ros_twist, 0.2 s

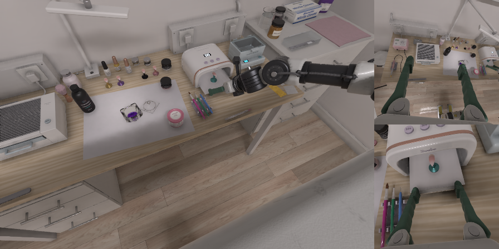R 697 -426 27, 65 0 -76, 0 -100 0, 99. L 542 404 496, 71 -17 -68, -15 -98 8, 124. Camera 193 -28 648, 51 -22 -83, -40 -92 0

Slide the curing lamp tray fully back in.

right_twist: {linear: {x: 0.130, y: 0.000, z: 0.000}, angular: {x: 0.00, y: 0.00, z: 0.00}}
right_gripper: {position: 0.089}
left_twist: {linear: {x: 0.000, y: 0.000, z: 0.000}, angular: {x: 0.00, y: 0.00, z: 0.00}}
left_gripper: {position: 0.124}
